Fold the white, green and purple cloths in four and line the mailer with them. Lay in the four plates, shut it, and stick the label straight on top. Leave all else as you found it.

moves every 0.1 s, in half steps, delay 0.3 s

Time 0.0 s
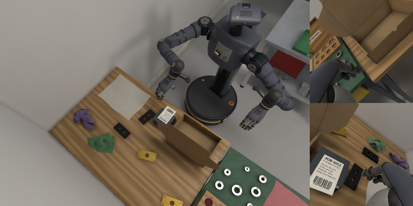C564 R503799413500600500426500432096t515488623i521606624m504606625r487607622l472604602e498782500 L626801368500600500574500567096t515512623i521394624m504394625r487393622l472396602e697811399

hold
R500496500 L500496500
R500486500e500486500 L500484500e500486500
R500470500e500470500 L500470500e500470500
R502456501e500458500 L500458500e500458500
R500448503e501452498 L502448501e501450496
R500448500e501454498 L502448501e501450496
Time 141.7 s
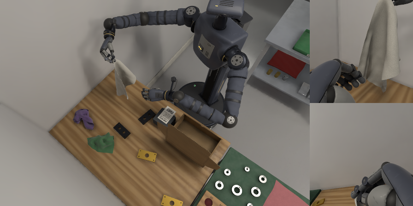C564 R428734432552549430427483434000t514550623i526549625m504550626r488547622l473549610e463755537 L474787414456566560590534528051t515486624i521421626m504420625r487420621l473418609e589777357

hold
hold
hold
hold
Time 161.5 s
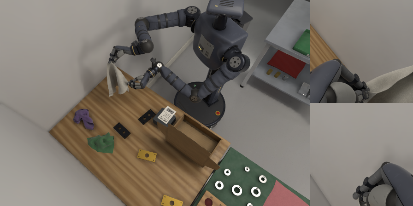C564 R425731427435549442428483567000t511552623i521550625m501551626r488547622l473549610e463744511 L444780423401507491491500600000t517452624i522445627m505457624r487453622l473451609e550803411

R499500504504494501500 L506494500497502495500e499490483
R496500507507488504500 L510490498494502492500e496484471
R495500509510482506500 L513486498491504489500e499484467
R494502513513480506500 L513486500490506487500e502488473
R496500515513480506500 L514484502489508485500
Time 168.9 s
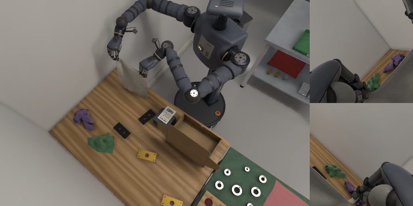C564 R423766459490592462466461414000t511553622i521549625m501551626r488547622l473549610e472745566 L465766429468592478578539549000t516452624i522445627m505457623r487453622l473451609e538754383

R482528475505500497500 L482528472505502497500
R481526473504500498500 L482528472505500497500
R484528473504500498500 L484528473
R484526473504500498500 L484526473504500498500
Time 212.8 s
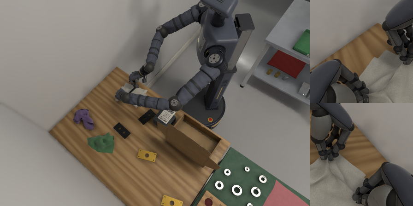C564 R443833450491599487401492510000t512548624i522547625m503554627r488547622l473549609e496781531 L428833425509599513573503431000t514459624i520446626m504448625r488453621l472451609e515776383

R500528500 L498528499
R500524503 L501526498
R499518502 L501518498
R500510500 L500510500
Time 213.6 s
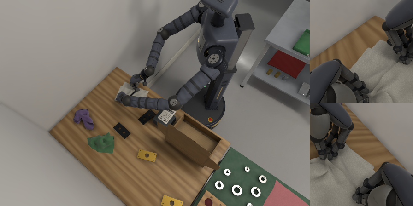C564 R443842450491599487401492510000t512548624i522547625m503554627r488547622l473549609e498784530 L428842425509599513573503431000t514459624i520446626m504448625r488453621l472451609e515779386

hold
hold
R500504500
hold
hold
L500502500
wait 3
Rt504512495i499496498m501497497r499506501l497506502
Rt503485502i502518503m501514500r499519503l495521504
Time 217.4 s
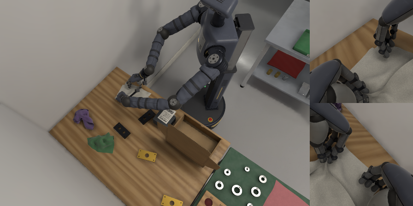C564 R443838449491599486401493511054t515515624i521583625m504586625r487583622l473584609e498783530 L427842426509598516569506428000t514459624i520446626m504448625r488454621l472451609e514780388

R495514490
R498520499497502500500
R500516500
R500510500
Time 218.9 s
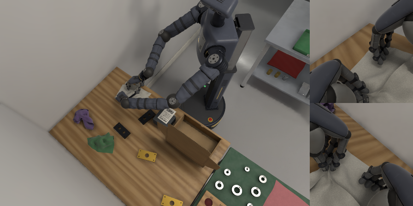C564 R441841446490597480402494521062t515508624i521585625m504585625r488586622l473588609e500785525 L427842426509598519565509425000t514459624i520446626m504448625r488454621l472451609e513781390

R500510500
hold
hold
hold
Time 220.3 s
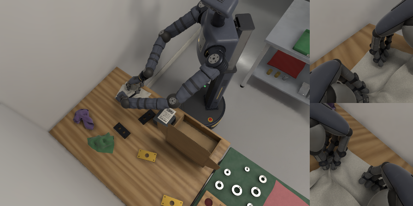C564 R441843446490597479402495521060t515509624i521583625m504584625r488585622l473586609e500786525 L428842426509598519565509424000t514459624i520446626m504448625r488454621l472451609e513781390

Rt501506500i500495500m500495500r500495500l500495500
Ri500495500m500495500r500495500l500495500
Ri500495500m500495500r500495500l500495500
Rt500506500i500496500m500495500r500495500l500495500
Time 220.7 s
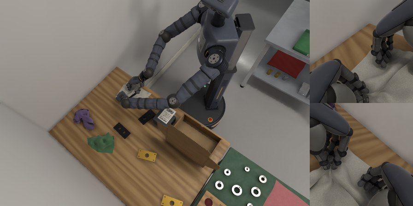C564 R441843446490597479402495521052t514510624i521576625m504578625r488578622l473579609e500786525 L428842426509598519565509425000t514459624i520446626m504448625r488453621l472451609e513781390

Ri500496500m500495500r500495500l500495500
Rt500506500i500496500m500495500r500495500l500495500
Rt500506500i500496500m500495500r500495500l500495500
Rt500506500i500496500m500495500r500495500l500495500
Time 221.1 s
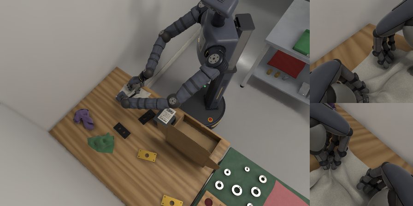C564 R441843446490597479402494521044t515512624i521570625m504572625r488572622l473572609e500786525 L428842426509598519565509425000t514459624i520446626m504448625r488453621l472451609e513781390

Rt500506500i500496500m500495500r500495500l500495500
Rt500507500i500496500m500495500r500495500l500495500
Ri500496500m500495500r500495500l500495500
Rt499507500i500495500m500495500r500495500l500495500
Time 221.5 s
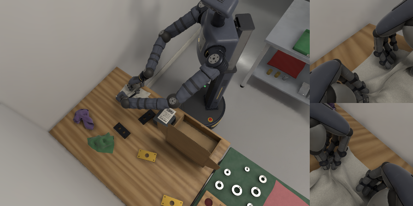C564 R441843446490597479402494521035t515516624i521565625m504567625r488566621l472566609e500786525 L428842426509598519565509425000t514459624i520446626m504448625r488453621l472451609e513781390

Rt499507500i500495500m499495500r500496500l500495500
Rt499507500i500495500m499496500r499496500l500495500
Rt499507500i500495500m500496500r499496500l500495500
Rt500507500i500495500m500496501r500496500l500495500
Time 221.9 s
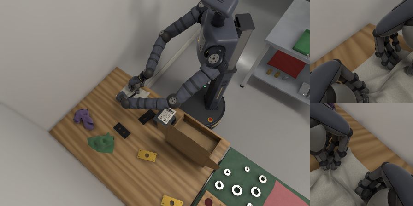C564 R441843446490597479402494521024t516521625i521560625m504561625r488560621l472559609e500786525 L428842426509598519565509424000t514459624i520446626m504448625r488453621l472451609e513781390

Rt500508500i500495500m500496501r500496501l500495500
Rt500508500i500494500m500496501r500496501l500495500
Rt499507499i500494499m500495500r500496500
Rt499508499i500494498m500495500r500495500
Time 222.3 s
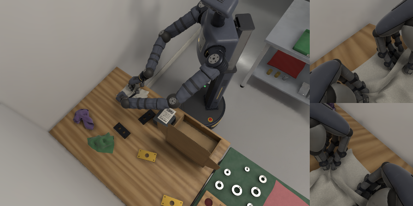C564 R440842446489597479402494521011t516529625i521554626m504555625r488555621l472553609e500786525 L428842426509598519565509424000t514459624i520446626m504448625r488453621l472451609e513781390

R503508503t500508499m500495500r500496500l501499500 L498500499
R503506503t500503500i500499500m500498501 L498496499
R502498501t500510497i499495498m500499499r500498500 L498488499
R502486501t501519494i498489496m500496498 L498480499
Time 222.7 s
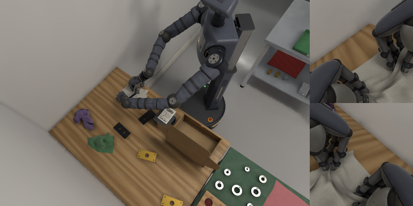C564 R440842446489597480402494521002t515533625i522551626m504550625r488548621l472550609e500786525 L428842426509598519565509424000t514459624i520446626m504448625r488453621l472451609e513781390

R502476501t502526490i498486494m501494496 L498476499
R502470501i499485494m501494497e488480505 L500472500
R500470503e483474504 L500472500
R499470502m500493497e485474506 L498474499
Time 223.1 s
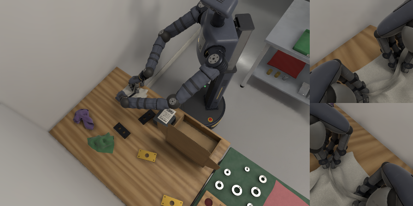C564 R441840446490597480402494521000t515536625i520551626m504550625r488547621l473549609e500785526 L427838426509598519565509424000t514459624i520446626m504448625r488453621l472451609e513779388

R500474503t501525490i492489495e488480505 L498476499
R502474501 L498476499
R502478501i495487495 L501480498e502486488
R502484501i500485494 L501486498
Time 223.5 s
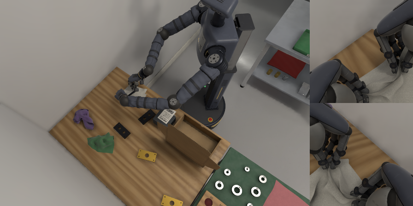C564 R441833446489597479403494521000t516535625i525549625m504550625r488547621l473549609e497780527 L427832426509598519565509424000t514459624i520446626m504448625r488453621l472451609e514777386

R502492501 L501492498
Ri497486494
R500500500
hold
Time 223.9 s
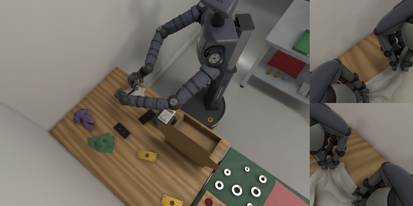C564 R441830446489597480402494521000t515535625i522550626m504549625r488547621l473549609e496778528 L427829426509598519565509424000t514459624i520446626m504448625r488453621l472451609e514775385

Ri493489495
hold
hold
Ri495486494
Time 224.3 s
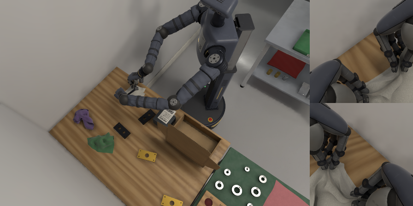C564 R441830446490597480403494521000t517535625i526549625m504550626r488547621l473549609e496778528 L427829426509598519565509424000t514459624i520446626m504448625r488453621l472451609e514775385

hold
R502498501 L500498500
R500490500 L500492500
R500478500 L500480500
R503462500 L500462500
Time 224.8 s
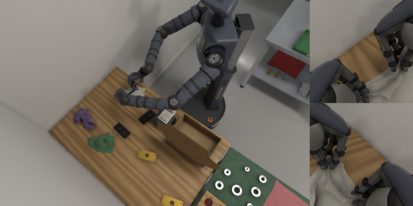C564 R441830446490597480402494521000t517536625i526550626m504550626r488547621l473549609e496778528 L427829426509598519565509424000t514459624i520446626m504448625r488453621l472451609e514775385

R502450501e483462504 L499450502
R499444502e479450506 L499446502
R499444502e483458501 L500446500
R500446500e487464502 L500448500
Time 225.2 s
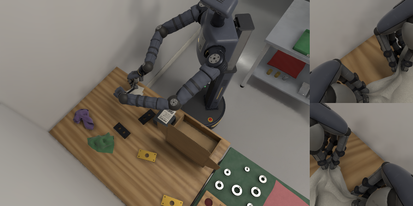C564 R441823446490597479402494521000t517536625i526550626m504550626r488547621l473549609e494774529 L427822426509598519565509425000t514459624i520446626m504448625r488453621l472451609e514772383

R501448498e487458502 L500450500
R502452501e487456500 L500454500
R502456501 L500456500
R502458501 L500456500
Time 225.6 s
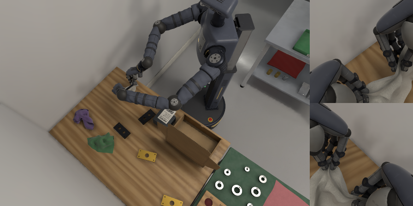C564 R441811446489597479403494521000t517536625i526550626m504550626r488547621l473549609e491765529 L427811426509598519565509425000t514459624i520446626m504448625r488453621l472451609e514768381

R502460501 L502458501500498500500
R503462503500496500500 L506460502500496500500
R507464504500494500500e492466512 L514464502500494500500
R512464505500490500500e490454518 L523466501500490500500
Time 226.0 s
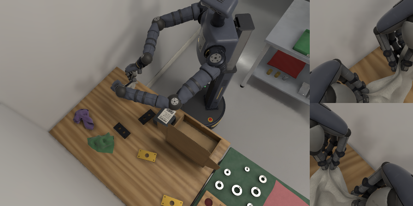C564 R441802446490597479402494521000t517536625i526550626m504550626r488547621l473549609e489759530 L427802426509598519565509425000t514459624i520446626m504448625r488453621l472451609e513764379

R516464506500486500500e492464525 L530466502500486500500
R522468508500482500500 L534466503500482500500
R525468508500478500500 L540466505500480500500
R526472509500476500500 L547470506501478498500
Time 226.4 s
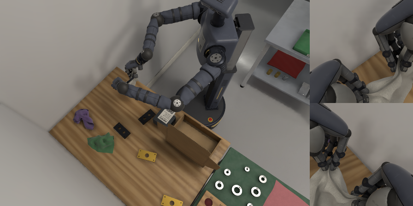C564 R443794447491597479401494514000t516536625i526549625m504550626r488547621l473549609e488752533 L432794426507598519571509430000t514459624i520446626m504448625r488453621l472451609e518761374

R529472509500474500500 L553472505501474498500e548478459
R533472510500472500500 L557476504500472500500
R534474513500470500500 L560478503500470500500
R535478514500470497500 L559480505500470500500
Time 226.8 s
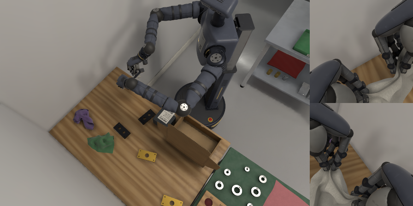C564 R449788449494597478400494497000t516536625i526549625m504550626r488547621l473549609e487750541 L441787427504598520582509443000t514459624i520446626m504448625r488453621l472451609e527758365

R531484513500472497500 L551482504501472498500
R522488508500480500500 L537488503501480498500
R515494504500488500500 L524494502500488500500
R506498502500494500500
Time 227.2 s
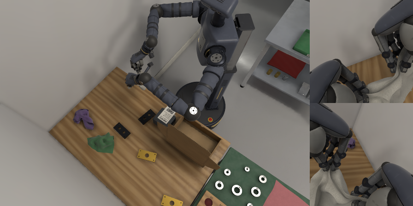C564 R457783451500597477403494475000t516536625i526549625m504550626r488547621l473549609e487749549 L453783428499598521592509462000t514459625i520446626m504448625r488453621l472451609e537754358

L503500500
hold
hold
hold
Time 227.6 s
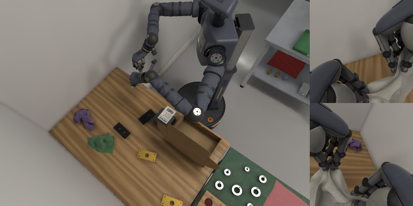C564 R458782452501597477405494470000t517536625i526549625m504550626r488547621l473549609e487749551 L457782428498598521594509467000t514459625i520446626m504448625r488453621l472451609e539754357

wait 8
B500500503
B500500511
B499500522
L501500496 B499500532
R504498495 B498500541
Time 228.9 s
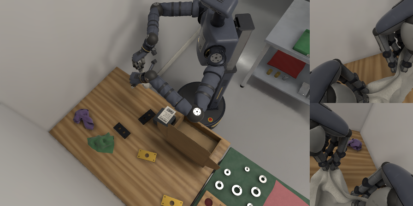C564 R459783451501597477405494470000t517536625i526549625m504550626r488547621l473549609e486749549 L457782428498598521594509468000t514459625i520446626m504448625r488453621l472451609e541754357

B498500550
R501500498 L503498497 B498500558
B498500565
R501500498500498500500 L501500498500498500500 B497500571
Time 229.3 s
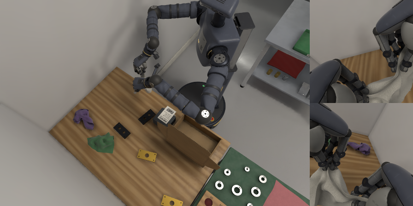C564 R464783437504597477409494460000t517536625i526549625m504550626r488547621l473549609e481749537 L464782414496598520597509478000t514459625i520446626m504448625r488453621l472451609e558754352

B497500575
B497500578
B497500580
B497500581
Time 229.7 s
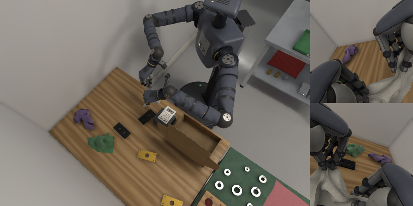C564 R478783413508597479419494442000t517536625i526549625m504550626r488547621l473549609e474749513 L483782390492598519600509498000t514459625i520446626m504448625r488453621l472451609e588753348

L502498501 B497500580
B497500578
B497500575
B497500570
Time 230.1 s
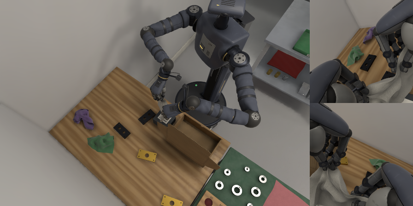C564 R500783389513597481435494424000t517536625i526549625m504550626r488547621l473549609e473749485 L511782368487598516597509522000t514459625i520446626m504448625r488453621l472451609e623753352

B498500564
B498500557
L497500500 B498500549
R497500503 B498500540
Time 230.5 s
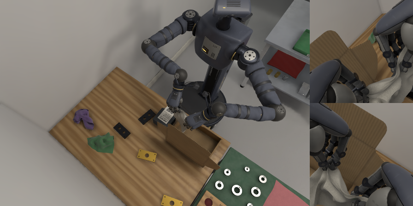C564 R525783372517597484453494412000t517536625i526549625m504550626r488547621l473549609e477749461 L541782354484598513590509543000t514459625i520446626m504448625r488453621l472451609e652753363

B499500531
R496500502 L496500502 B499500521
B500500511
R496500502 L496500502500502500500
